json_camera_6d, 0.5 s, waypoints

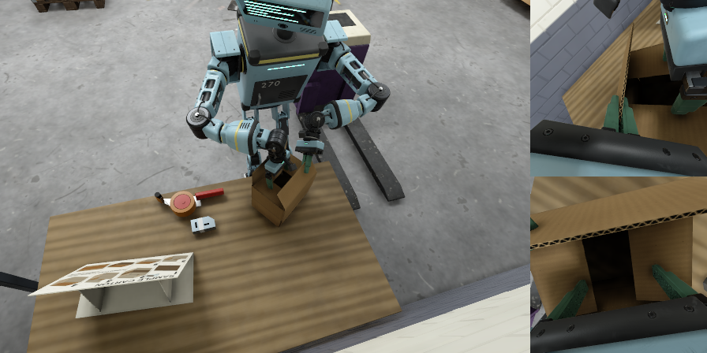R 57 0 1103, 7 61 79, -59 66 -46, 110. L 166 -26 1072, -18 98 0, -67 -12 73, 3. Base. Camera 1115, 5 -53 -84
{"right": {"position": [0.057, 0.000, 1.103], "rotation": [0.806, 0.429, -0.407, -0.587, 0.664, -0.462], "gripper": 0.110}, "left": {"position": [0.166, -0.026, 1.072], "rotation": [-0.722, -0.136, -0.678, -0.667, -0.120, 0.735], "gripper": 0.003}, "base": [0.000, 0.000, 0.000]}

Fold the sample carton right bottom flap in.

{"right": {"position": [0.056, 0.004, 1.105], "rotation": [0.804, 0.435, -0.406, -0.590, 0.668, -0.454], "gripper": 0.110}, "left": {"position": [0.165, -0.025, 1.073], "rotation": [-0.737, -0.139, -0.661, -0.654, -0.098, 0.750], "gripper": 0.000}, "base": [0.000, 0.000, 0.000]}
